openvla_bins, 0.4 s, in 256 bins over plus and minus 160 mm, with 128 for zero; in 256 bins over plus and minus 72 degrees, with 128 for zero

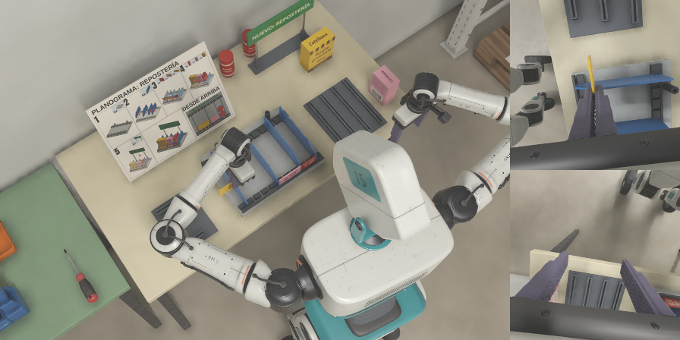R 453 -117 1842, 3 39 92, -79 57 -22, 85. L -60 37 1828, -3 43 90, -58 -74 33, 3. Base. Camera 1852, -3 -39 -92

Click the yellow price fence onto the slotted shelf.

128 128 128 128 128 128 169 183 139 153 126 126 129 0 128 128 128
